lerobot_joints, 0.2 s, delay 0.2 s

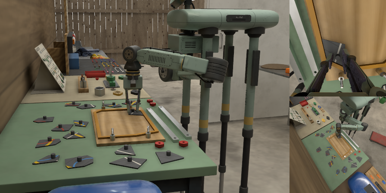R joints -108 96 71 142 -109 -97 63, 456 167 35, 0 0 -100, 99 -15 0, 26. Torso joints 617. Base. Camera 695 1623 428, -19 -96 -22, -98 20 0
{"j1.pos": -107.7, "j2.pos": 96.3, "j3.pos": 70.7, "j4.pos": 141.5, "j5.pos": -109.1, "j6.pos": -96.9, "j7.pos": 62.6, "grip.pos": 22, "t1.pos": 617.2, "forward.pos": 0.0, "left.pos": 0.0, "turn_left.pos": 0.0}

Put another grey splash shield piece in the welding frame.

{"j1.pos": -107.6, "j2.pos": 97.3, "j3.pos": 68.9, "j4.pos": 140.8, "j5.pos": -111.1, "j6.pos": -97.5, "j7.pos": 62.7, "grip.pos": 22, "t1.pos": 617.0, "forward.pos": 0.0, "left.pos": 0.0, "turn_left.pos": 0.0}
